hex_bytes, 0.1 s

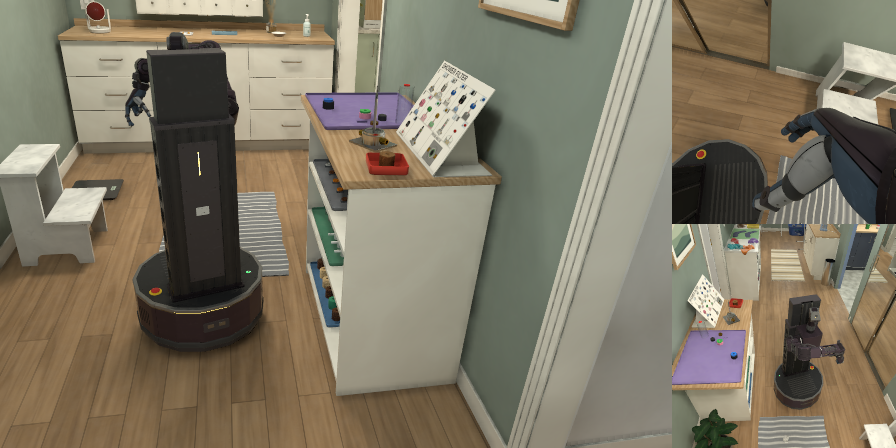R -744 635 2037, 41 83 -38, -88 47 7, 75, tips 13 -4 104, 20 83 105, 5 83 105, -8 34 55, -18 33 50. Base. Camera 1463, 2 46 89, 100 -5 0

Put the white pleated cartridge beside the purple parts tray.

7E083285A800800800147800800800800800800800800800800800800800800800800800800
